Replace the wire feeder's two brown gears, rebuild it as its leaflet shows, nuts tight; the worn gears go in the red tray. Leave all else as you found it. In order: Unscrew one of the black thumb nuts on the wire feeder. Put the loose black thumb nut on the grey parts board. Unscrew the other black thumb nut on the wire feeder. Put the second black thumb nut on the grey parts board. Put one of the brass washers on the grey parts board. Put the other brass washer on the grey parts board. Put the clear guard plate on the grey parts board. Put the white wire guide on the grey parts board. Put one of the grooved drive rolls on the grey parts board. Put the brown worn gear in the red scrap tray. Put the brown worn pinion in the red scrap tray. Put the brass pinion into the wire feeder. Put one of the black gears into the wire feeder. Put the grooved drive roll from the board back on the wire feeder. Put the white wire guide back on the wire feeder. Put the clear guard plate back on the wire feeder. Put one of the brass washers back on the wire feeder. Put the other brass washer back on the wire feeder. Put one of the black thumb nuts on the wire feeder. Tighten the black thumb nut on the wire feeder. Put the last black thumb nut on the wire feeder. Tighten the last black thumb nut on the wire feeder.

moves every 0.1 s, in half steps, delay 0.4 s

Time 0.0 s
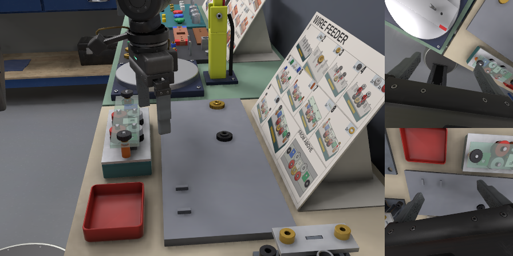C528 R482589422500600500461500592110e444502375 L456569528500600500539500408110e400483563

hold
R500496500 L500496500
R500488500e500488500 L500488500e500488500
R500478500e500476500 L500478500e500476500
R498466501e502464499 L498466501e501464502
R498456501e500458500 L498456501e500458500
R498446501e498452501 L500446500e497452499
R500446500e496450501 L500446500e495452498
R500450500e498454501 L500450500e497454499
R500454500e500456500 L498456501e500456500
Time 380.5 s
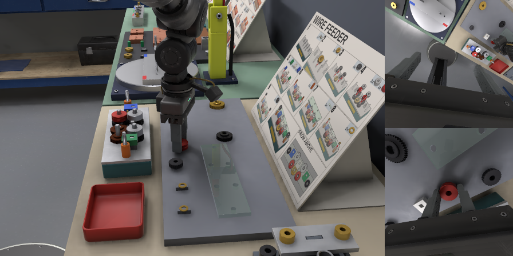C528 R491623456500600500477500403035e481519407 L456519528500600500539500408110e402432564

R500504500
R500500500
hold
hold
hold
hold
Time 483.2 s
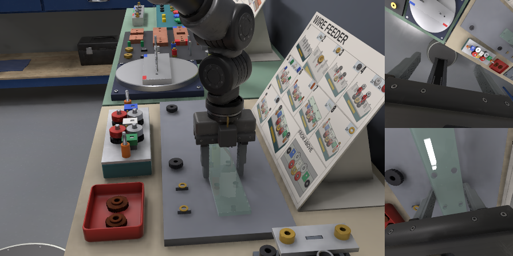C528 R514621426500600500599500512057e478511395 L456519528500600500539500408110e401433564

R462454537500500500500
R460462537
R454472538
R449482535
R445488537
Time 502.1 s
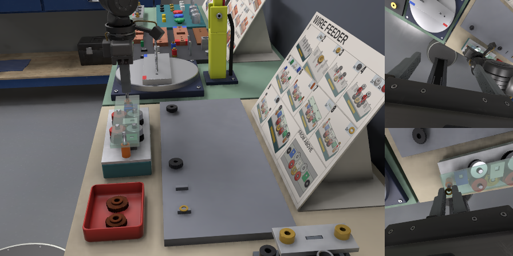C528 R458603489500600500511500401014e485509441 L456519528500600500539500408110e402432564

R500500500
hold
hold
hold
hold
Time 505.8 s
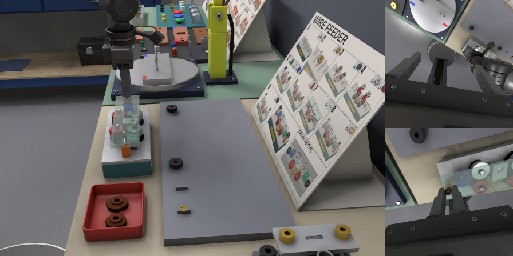C528 R458606489500600500511500401014e485511441 L456519528500600500539500408110e402432564

hold
R500502500
hold
hold
hold
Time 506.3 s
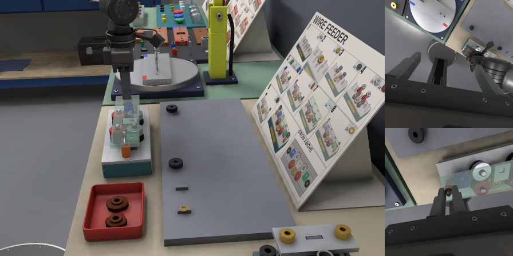C528 R458607489500600500511500401014e485512441 L456519528500600500539500408110e402432564

hold
hold
hold
hold
hold
R500500500500500500514
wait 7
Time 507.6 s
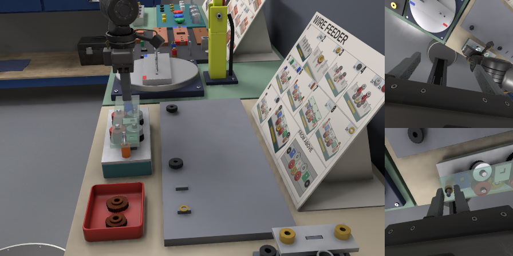C528 R458608489500600500511500401028e485512441 L456519528500600500539500408110e402432564

R500490500 Le495508498
R499478498
R504462492
R510454481e502446482 Le500498500
R520462461e502440463
R527472444
R530488430
R531500425
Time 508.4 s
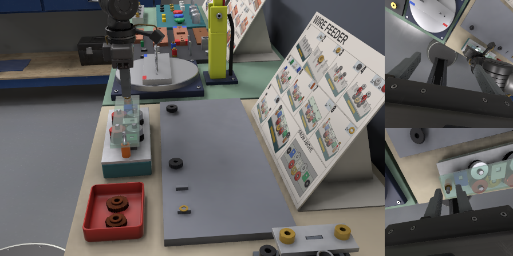C528 R459602488500600500511500401028e486506439 L456519528500600500539500408110e401433564

R529506426
R528504429
R528504429
R528504429
R528504429
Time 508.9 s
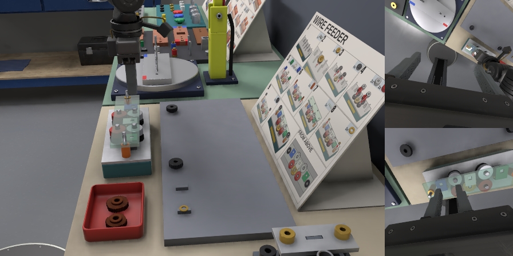C528 R466598472500600500511500401028e485501420 L456519528500600500539500408110e401433564

R530504428
R529504426
R529504426
R528504429
R528504429
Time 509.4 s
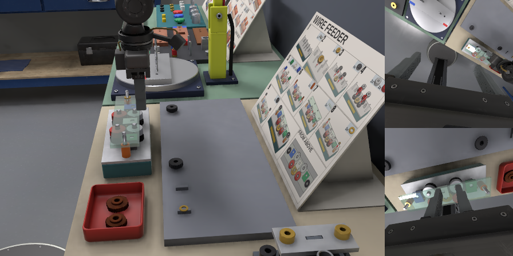C528 R473599454500600500511500401028e479502398 L456519528500600500539500408110e401433564

R528504429
R530504430
R530506430
R526508431
R525518432
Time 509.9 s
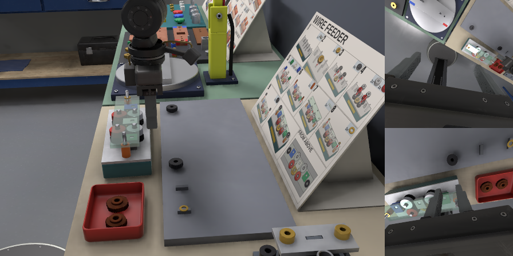C528 R480600435499600500511500401028e470503380 L456519528500600500539500408110e401433564

R525526434
R526532436e479508476
R527534439499500498500
R528534437
R525536440
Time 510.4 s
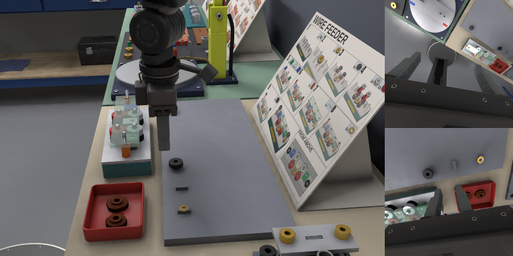C528 R487603417499600500511501401028e462506369 L456519528500600500539500408110e401433564

R519542453
R513548470
R506542487
R501530497
hold
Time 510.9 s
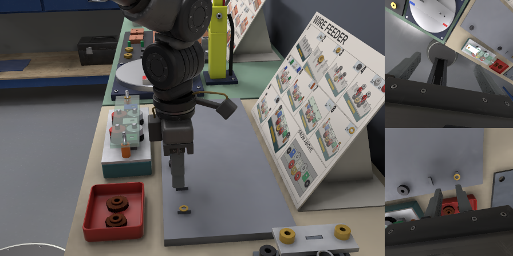C528 R494612402500600500511500401028e458509366 L456519528500600500539500408110e401433564

R498504501
hold
hold
hold
hold
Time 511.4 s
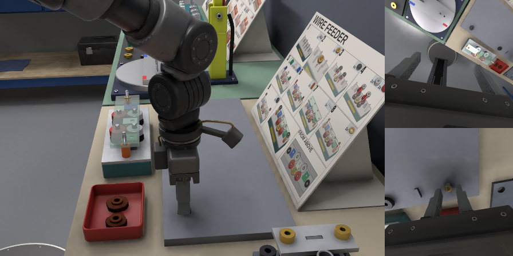C528 R495620399500600500511500401028e459512367 L456519528500600500539500408110e401433564

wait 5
R503500501
R503502501
R501506502
R501508502
R500508500
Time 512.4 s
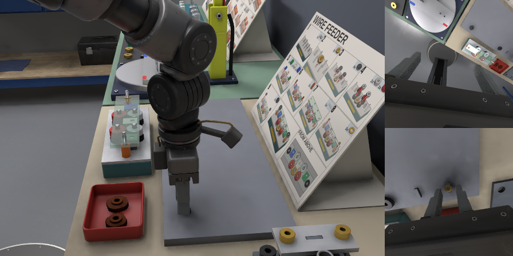C528 R495620399500600500511500401028e459512367 L456519528500600500539500408110e401433564

R500506500
R500504500
R500502500
hold
hold
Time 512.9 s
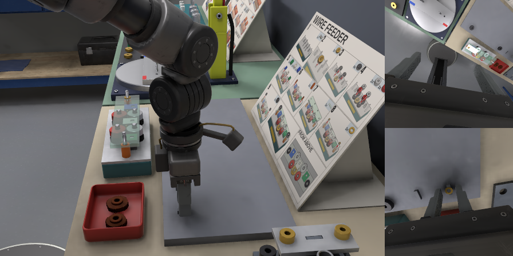C528 R495622399500600500511500401028e460512368 L456519528500600500539500408110e401433564

R500500500500500500497
hold
hold
R498500501500500500497
hold
R500500500500500500497
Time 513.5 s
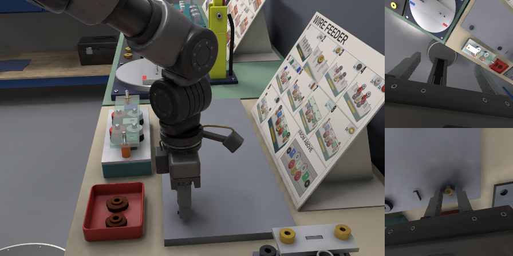C528 R495623399500600500511500401025e460513368 L456519528500600500539500408110e401433564

hold
R500500500500500500497
hold
R498498501500500500497
hold
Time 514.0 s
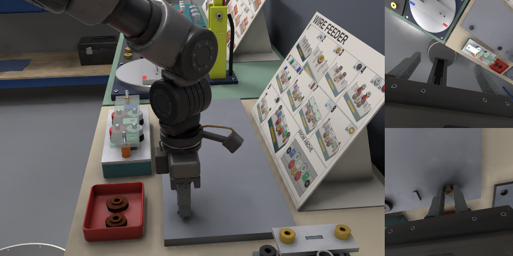C528 R495623399500600500511500401019e460513368 L456519528500600500539500408110e401433564

R500500500500500500497
R500500500
hold
hold
hold
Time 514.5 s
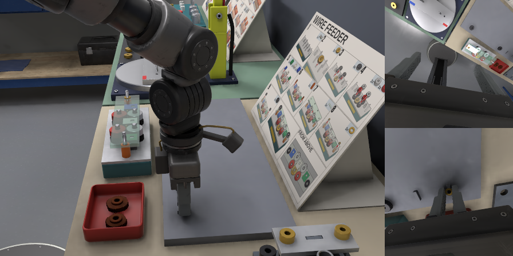C528 R495623399500600500511500401014e460513368 L456519528500600500539500408110e401433564

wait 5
R500492500
R499482503
R496466506
R493456511
R487450517
R481452524
R478452527
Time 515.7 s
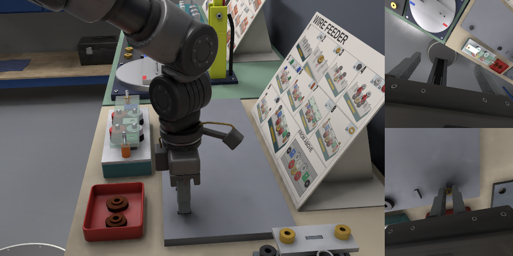C528 R495619399500600500511500401014e459511367 L456519528500600500539500408110e401433564

R477454530
R475456532
R474462535
R469474539
R464486542
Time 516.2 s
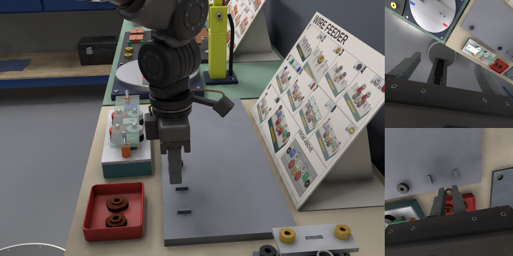C528 R490607405500600500511500401014e457507364 L456519528500600500539500408110e401433564

R461492546
R460492544e517492519 Le500502500
R460492544
R460492544
R459492546
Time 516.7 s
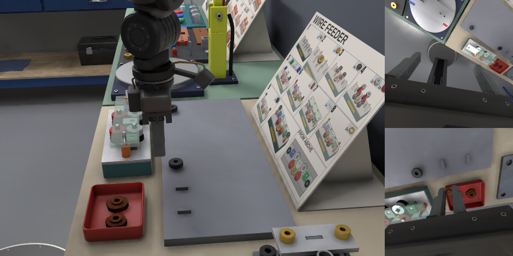C528 R482601415500600500511500401014e458506366 L456519528500600500539500408110e401433564

R461492546
R461494546
R463500545
R467508539
R475516532e526504537
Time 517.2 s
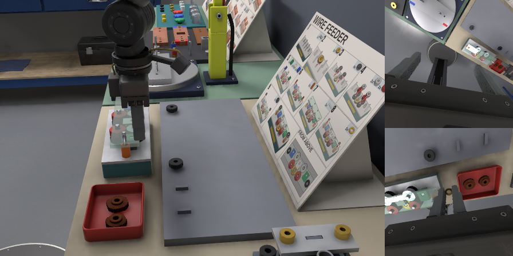C528 R472599427500600500511500401014e464504372 L456519528500600500539500408110e401433564

R485520518
R494518506
R497512499
hold
R500500500
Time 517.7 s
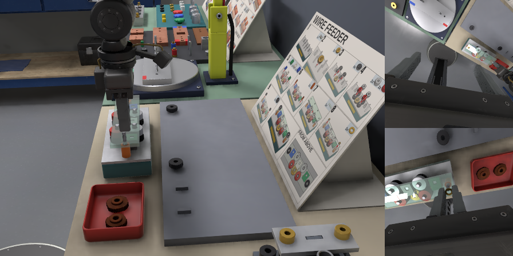C528 R465601436500600500511500401014e471505382 L456519528500600500539500408110e401433564

hold
hold
hold
hold
hold
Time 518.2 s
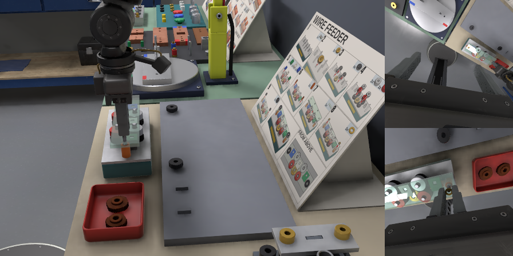C528 R465603436500600500511500401014e471507382 L456519528500600500539500408110e401433564

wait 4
R500500500
hold
R500504500
R500506500
R500506500
R500506500
R500506500
R500500500
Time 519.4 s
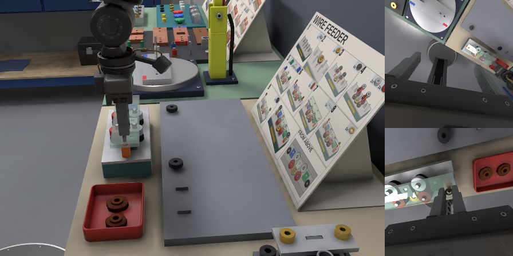C528 R465603436500600500511500401014e471507382 L456519528500600500539500408110e401433564

hold
R500498500
hold
hold
hold
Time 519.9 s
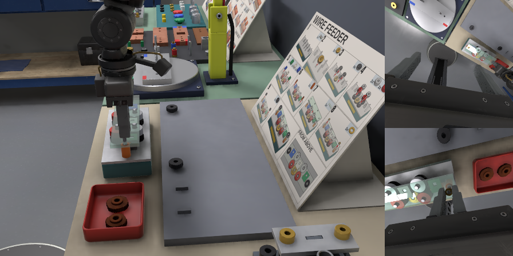C528 R465604436500600500511500401014e471507382 L456519528500600500539500408110e401433564

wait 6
R498500501
hold
R499502498
R500504500
R500504500
R500504500
R500506500
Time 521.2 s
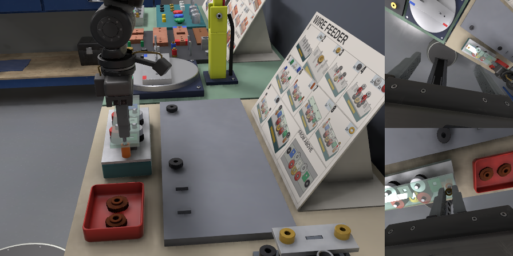C528 R465604436500600500511500401014e471507382 L456519528500600500539500408110e401433564

R500506500
R502504499
R502504499
R500504500
R500506500
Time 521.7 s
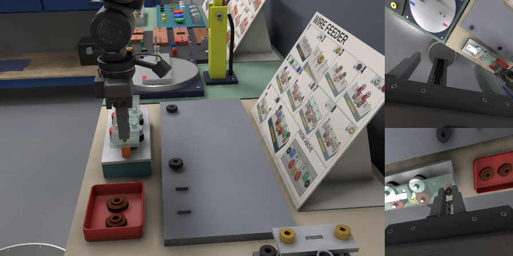C528 R465605436500600500511500401014e471508382 L456519528500600500539500408110e401433564

R500506500
R500506500
R501504502
R501504502
hold
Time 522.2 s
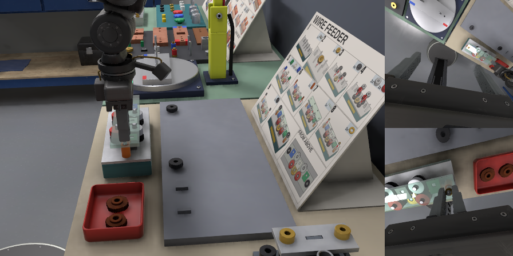C528 R465606435500600500511500401014e471509382 L456519528500600500539500408110e401433564

R502502499
hold
hold
hold
hold
hold
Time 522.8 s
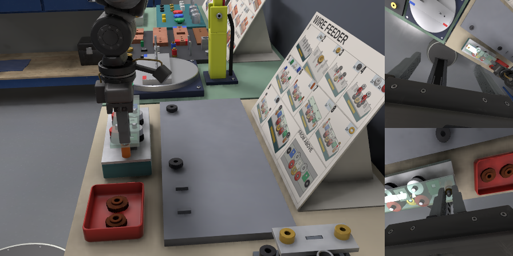C528 R465607435500600500511500401014e471509382 L456519528500600500539500408110e401433564

hold
hold
hold
R501500502500500500514
hold
hold
R500500500
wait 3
R500492500
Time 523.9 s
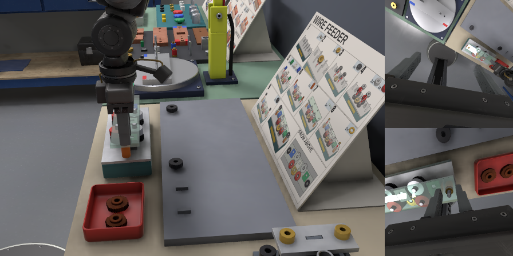C528 R465607436500600500511500401028e471510382 L456519528500600500539500408110e401433564

R500482500
R502468499
R506462500499500498505
R526466501
R545480501500500500507
R556498501
R556510501500500500503
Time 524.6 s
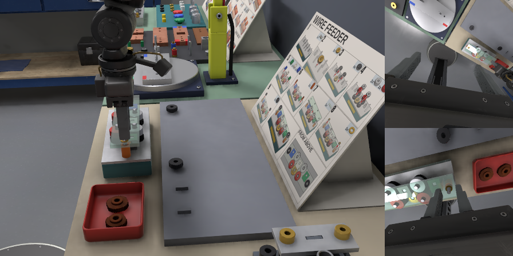C528 R466602436500600500511500401029e471506381 L456519528500600500539500408110e401433564

R556518501
R551522499500500500504e510504516
R549526500
R549528500
R538538499
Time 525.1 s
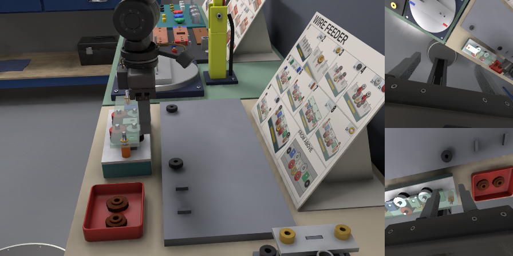C528 R479601436500600500511500401039e471505382 L456519528500600500539500408110e401433564

R525548499
R513552502
R504550501
R501538502
R499524503
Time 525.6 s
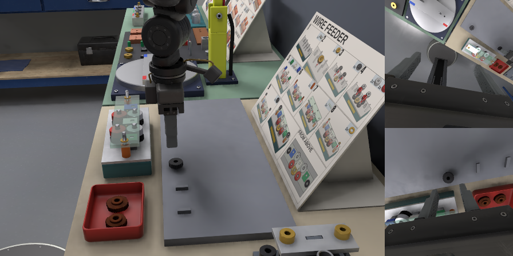C528 R489610436500600500512500401043e473509386 L456519528500600500539500408110e401433564

R500510500
hold
R500500500
hold
hold
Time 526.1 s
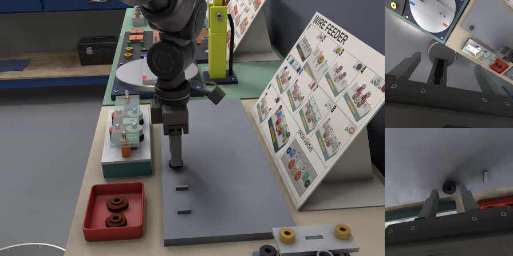C528 R490619436500600500512500401043e474514388 L456519528500600500539500408110e401433564

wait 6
R500502500
R500504500
R499506498
R499508498
R499510498
R500508500
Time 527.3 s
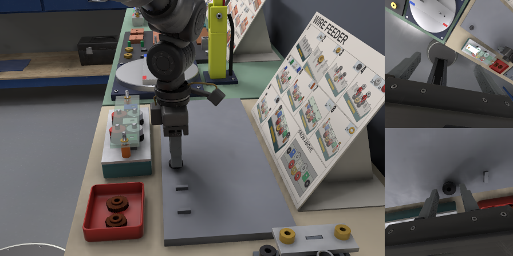C528 R490619436500600500511500401043e474515388 L456519528500600500539500408110e401433564

R500508500
R500508500
R498510501
R498508501
R500506500
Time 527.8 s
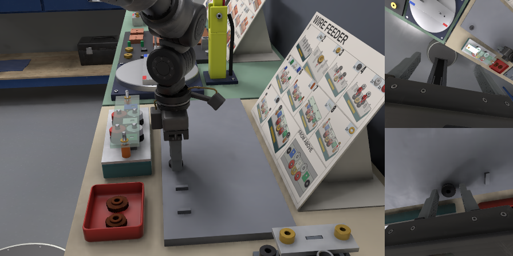C528 R490622435500600500511500401043e474516389 L456519528500600500539500408110e401433564

hold
hold
hold
R498500501500500500496
hold
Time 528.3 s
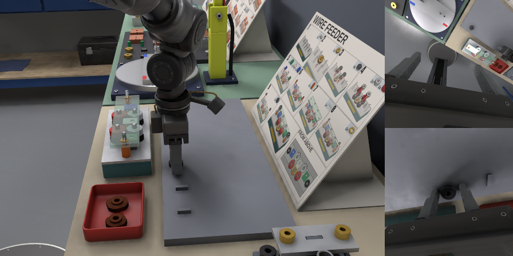C528 R490623435500600500511500401043e474517389 L456519528500600500539500408110e401433564

hold
R500498500500500500496
hold
R501500502500500500496
hold
R500500500500500500496
hold
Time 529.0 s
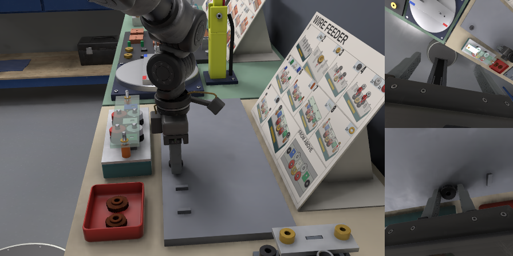C528 R490623435500600500511500401035e474517389 L456519528500600500539500408110e401433564

R500498500500500500496
hold
hold
hold
hold
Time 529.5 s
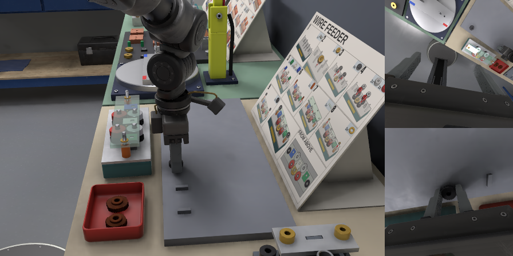C528 R490623436500600500511500401028e474517389 L456519528500600500539500408110e401433564

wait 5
R500492500
R500482500
R500466500
R496452499e499468492
R489444498
R483444500
R477444502
R473446501
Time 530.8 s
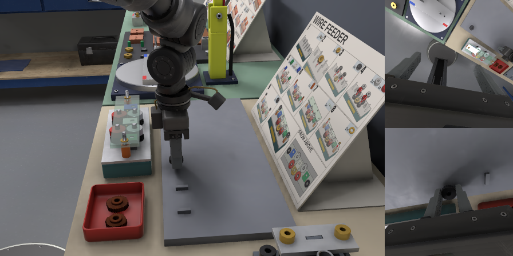C528 R490619436500600500511500401028e474513387 L456519528500600500539500408110e401433564

R468452499
R463460498
R454470502
R446478502
R441484502
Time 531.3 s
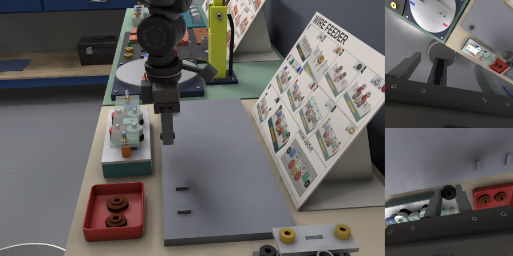C528 R485604436500600501511500401028e472506383 L456519528500600500539500408110e401433564

R441490502
R447502500e503500503
R457514498
R475520501
R490520501
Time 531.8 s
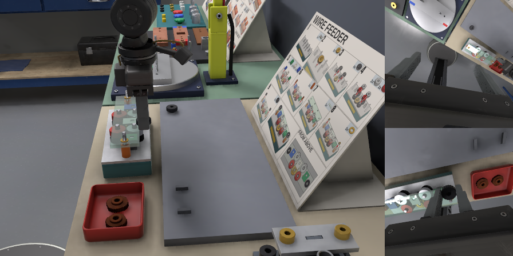C528 R472598436500600500511500401028e470504380 L456519528500600500539500408110e401433564

R500512500
hold
hold
R498498501
hold
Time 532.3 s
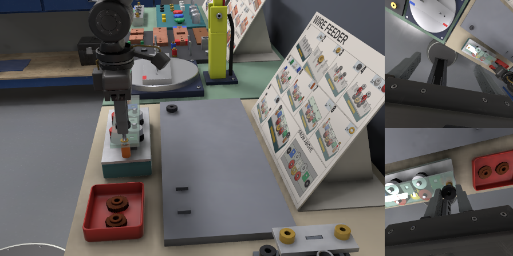C528 R465602436500600500511500401028e471506381 L456519528500600500539500408110e401433564

hold
hold
hold
hold
hold
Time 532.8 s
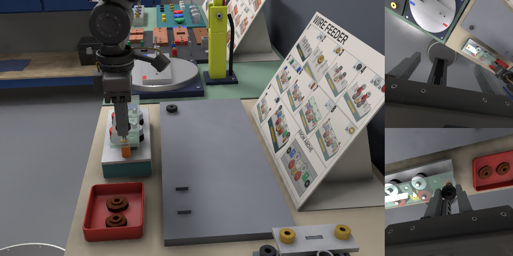C528 R465602436500600500511500401028e471506381 L456519528500600500539500408110e401433564

hold
R500500500
R502502499
hold
R500504500
R500504500
R500504500
R500506500
R500508500
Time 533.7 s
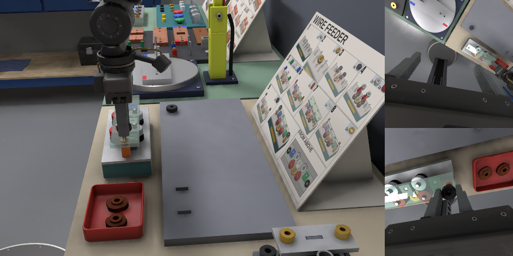C528 R465602436500600500511500401028e471507381 L456519528500600500539500408110e401433564

R500506500
R500504500
R500504500
R500506500
R501506502
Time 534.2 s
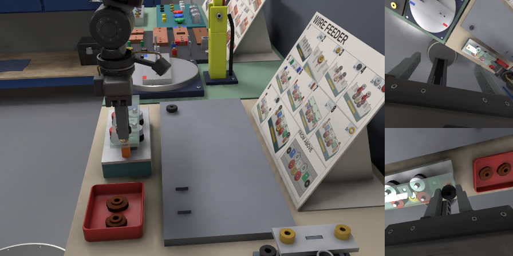C528 R465604435500600500512500401028e471508381 L456519528500600500539500408110e401433564

R500506500
R502504499
R500500500
hold
hold
